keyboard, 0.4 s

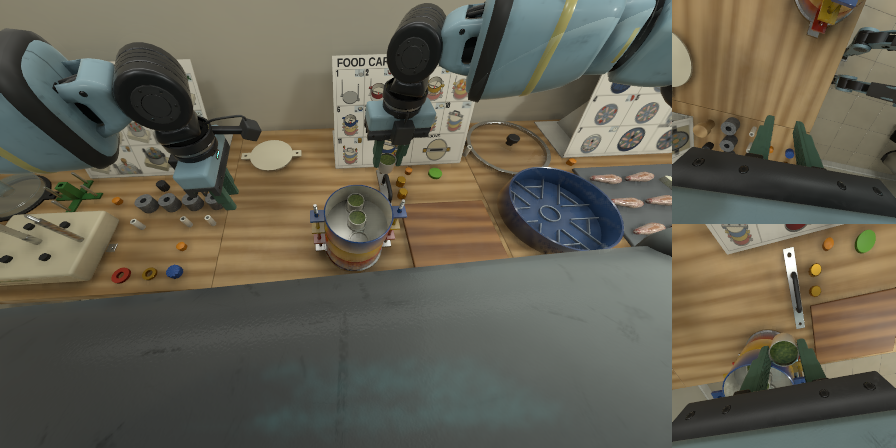R 111 351 360, 0 100 0, 100 0 8, 37. L -208 356 265, 1 100 0, 10 0 -100, 27. Base. Head -6 60. Camera 558, 0 87 50, 100 0 0

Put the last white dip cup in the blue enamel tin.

R> a23 r13 s44 e1 x5
